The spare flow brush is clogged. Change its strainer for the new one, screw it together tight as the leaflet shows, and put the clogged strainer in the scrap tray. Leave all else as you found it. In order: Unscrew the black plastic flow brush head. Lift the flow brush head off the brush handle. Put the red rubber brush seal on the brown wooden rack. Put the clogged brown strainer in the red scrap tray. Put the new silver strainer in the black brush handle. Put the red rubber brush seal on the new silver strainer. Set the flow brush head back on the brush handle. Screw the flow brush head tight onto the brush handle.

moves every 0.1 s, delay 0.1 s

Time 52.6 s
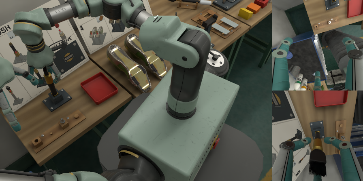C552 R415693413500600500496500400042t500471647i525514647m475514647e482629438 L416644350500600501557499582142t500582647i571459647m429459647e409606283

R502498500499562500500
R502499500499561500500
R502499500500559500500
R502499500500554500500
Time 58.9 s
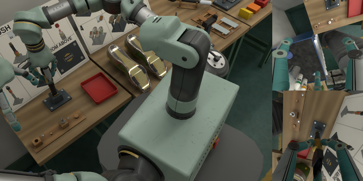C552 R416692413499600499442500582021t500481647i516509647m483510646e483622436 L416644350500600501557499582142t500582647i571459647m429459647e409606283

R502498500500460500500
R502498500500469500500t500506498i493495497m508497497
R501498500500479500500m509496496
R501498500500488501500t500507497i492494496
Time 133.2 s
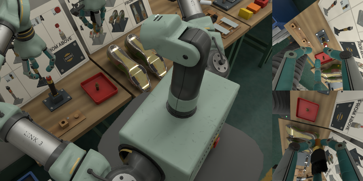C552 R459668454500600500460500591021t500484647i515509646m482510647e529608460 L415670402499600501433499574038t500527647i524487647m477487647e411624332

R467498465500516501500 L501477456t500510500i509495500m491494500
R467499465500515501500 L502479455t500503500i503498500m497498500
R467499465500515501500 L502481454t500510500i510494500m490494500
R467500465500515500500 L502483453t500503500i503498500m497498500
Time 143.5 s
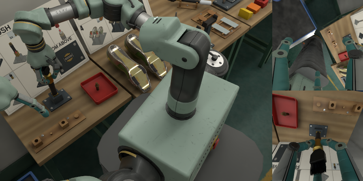C552 R417691413501600500404501472021t500484646i515509646m482510646e482632439 L417651341500600501433499574142t500582647i571459647m429459646e406615276

hold
R502499500500502500500
hold
hold
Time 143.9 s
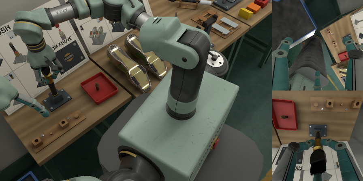C552 R417691413500600500402500478021t500484646i516509646m482510646e482632439 L417651341500600501433499574142t500582647i571459647m429459646e406615276

Rm509495496
Rt500501499i497500499m504498498
Rt500499500i501500500m499500500
Rt500498500i501501500m499501500
Rt500497500i502502500m498501500
Rt500496500i503502500m497502500
Rt500491500i508505500m493504500
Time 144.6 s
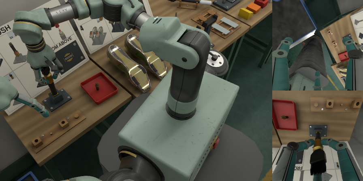C552 R417691413501600500402501478026t500481646i517510646m480512646e482632439 L417651341500600501433499574142t500582647i571459647m429459646e406615276

Rt500491500m493504500
Rm497502500
hold
hold
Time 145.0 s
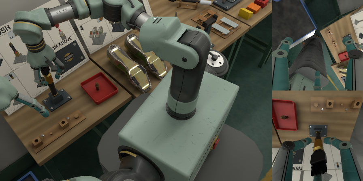C552 R417691413501600500402501478042t500472646i525514646m474515646e482632439 L417651341500600501433499574142t500582647i571459647m429459646e406615276

R500499501t500499501
R499500502
R498501502500496501500
R499500501500491500500
R500499500500482500500
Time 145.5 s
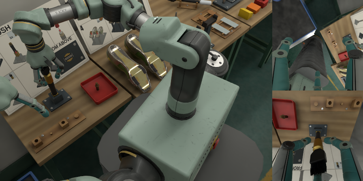C552 R416692413501600500403501478042t500471647i525514646m475515646e482632439 L417651341500600501433499574142t500582647i571459647m429459646e406615276

R501498500500473500500
R502498500500463500500
R502499500500454500500
R502499500500446500500
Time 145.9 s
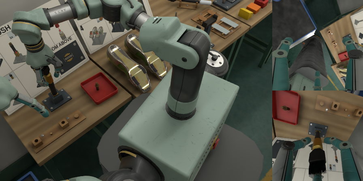C552 R416692413501600501412501453042t500471647i525515646m475515646e482631438 L417651341500600501433499574142t500582647i571459647m429459646e406615276

R502499500500440500500
R502498500500436500500
R502499500500435500500
R502499500500434500500
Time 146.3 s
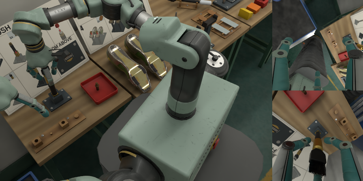C552 R415692413500600501466501406042t500471647i525515646m475515646e482629438 L417651341500600501433499574142t500582647i571459647m429459646e406615276

R502499500500434500500
R502499500500433500500
R502499500500433500500
R502499500500433499500
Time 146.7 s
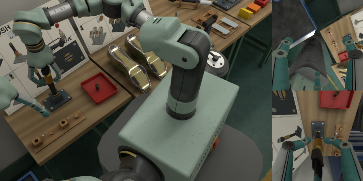C552 R415692413500600501529501404042t500471647i525515646m475515646e482627437 L417651341500600501433499574142t500582647i571459647m429459646e406615276

R501499500500434500500
R501498500500434500500
R502498500500434500500
R502498500500433500500
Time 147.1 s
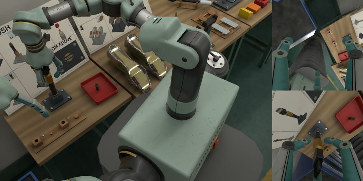C552 R415692412500600501586500450042t500471647i525515646m475515646e482626437 L417651341500600501433499574142t500582647i571459647m429459646e406615276

R502498500500433500500
R502499501500433500500
R502499501500434500500
R502499500500434500500
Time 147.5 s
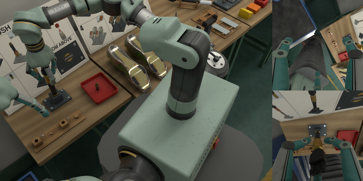C552 R416692412500600501597500522042t500471647i525515646m475515646e482624436 L417651341500600501433499574142t500582647i571459647m429459646e406615276

R501499500500434500500
R501499500500433500500
R502499500500433500500
R502499500500434500500
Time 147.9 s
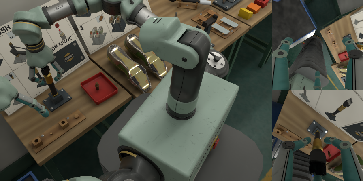C552 R416692412500600500557500582042t500471647i525515646m475515646e482623436 L417651341500600501433499574142t500582647i571459647m429459646e406615276

R502498500500434500500
R502498500500434500500
R502498500500433500500
R502499500500435500500
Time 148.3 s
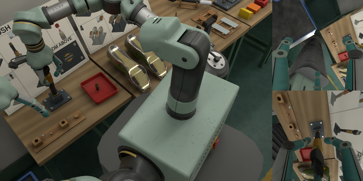C552 R416692412500600500486500599042t500471647i525515646m475515646e482622435 L417651341500600501433499574142t500582647i571459647m429459646e406615276

R502499500500438500500
R502499500500445500500
R502499500500452500500
R502499500500461500500
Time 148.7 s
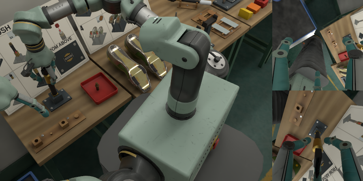C552 R416692413500600500425500566042t500471647i525515646m475515646e483622435 L417651341500600501433499574142t500582647i571459647m429459646e406615276

R501499500500470500500
R501499500500480500500
hold
hold
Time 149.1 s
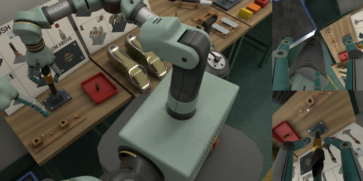C552 R416692413500600500406500534042t500471647i525515646m475515646e482621435 L417651341500600501433499574142t500582647i571459647m429459646e406615276

hold
hold
Rt500501500
Rt500506500i496498500m504498500
hold
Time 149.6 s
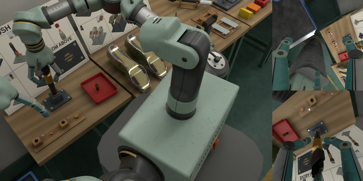C552 R416692413500600500405500530042t500471647i525514646m475515646e482621435 L417651341500600501433499574142t500582647i571459647m429459646e406615276

Rt500506500m504498500
Rt500506500i496498500m504497500
Rt500505500i496498500m504497500
Rt500506500i496498500m504497500
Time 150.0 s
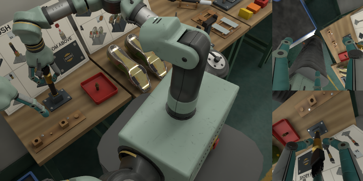C552 R416692413500600500405500530030t500479647i520512646m479512646e482621435 L417651341500600501433499574142t500582647i571459647m429459646e406615276

Rt500500499i496497500m504498500
Ri496497500m504498500
Ri499499500m502499500
Rt500506499i497498498m504498498
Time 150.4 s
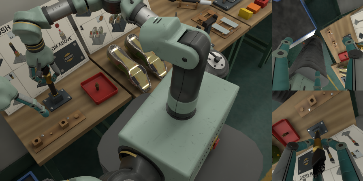C552 R416692413500600500405500530024t500479646i517509647m483509647e482621435 L417651341500600501433499574142t500582647i571459647m429459646e406615276

Rt500510498i493496496m508496496
Ri492496496
hold
Rt500506497
Ri492495496
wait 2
R502498500500506500500
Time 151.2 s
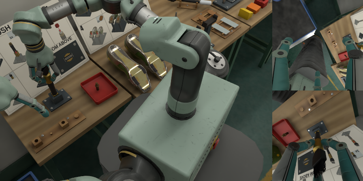C552 R416692413500600500405500530021t500483646i517510646m484510646e482621435 L417651341500600501433499574142t500582647i571459647m429459646e406615276

R502498500500512500500
R502498500500522500500
R502498500500531500500
R502499500500541500500
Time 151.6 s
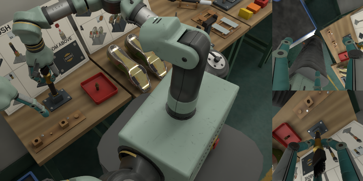C552 R416692413500600500410500545021t500483646i517509646m484510646e482621435 L417651341500600501433499574142t500582647i571459647m429459646e406615276

R502499501500549501500i491497496
R502499501500557501500
R502498501500562501500
R502498500500565500500
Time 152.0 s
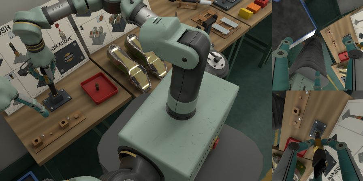C552 R416692413500600500447500585021t500483646i517510646m484510646e482622435 L417651341500600501433499574142t500582647i571459647m429459646e406615276

R502498500500566500500
R502499500500566500500
R502499500500566500500
R502499500500567501500
